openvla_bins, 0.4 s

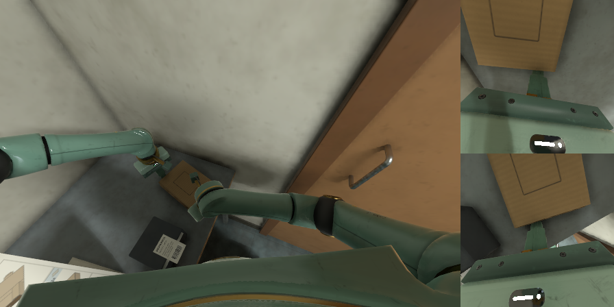R -100 189 609, -27 36 90, 68 -59 44, 0. L -273 88 676, 3 61 79, -69 58 -42, 0. Base. Head -5 54. Camera 1432, 0 -59 -81

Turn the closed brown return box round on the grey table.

126 131 126 129 128 129 0 128 128 128 127 131 131 0 128 128 128 128 128
